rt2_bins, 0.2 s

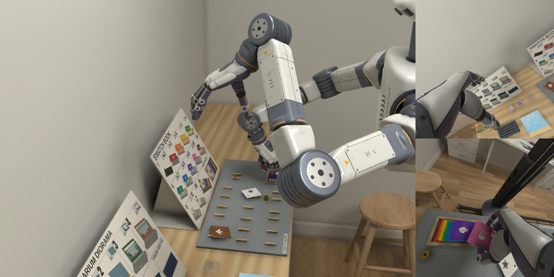R 440 -382 72, 7 -27 -96, -92 35 -17, 34, tips 15 14 111, 16 79 111, 6 45 63, -10 42 56, -22 42 51. L 519 247 549, 0 0 -100, -100 0 0, 96, tips 15 12 123, 21 -106 124, 4 -106 125, -13 -107 122, -28 -104 102. Base. Camera 329 1364 1015, 18 -89 -42, -98 -19 -2

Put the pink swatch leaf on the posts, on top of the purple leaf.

0 121 111 127 117 132 164 206 128 128 128 128 128 128 128 128 128 128 128 128 128 128 128 128 128 128 128 128 128 0 128 128 128 128 128 128 128 128 128 128 128 128 128 128 128 128 128 128
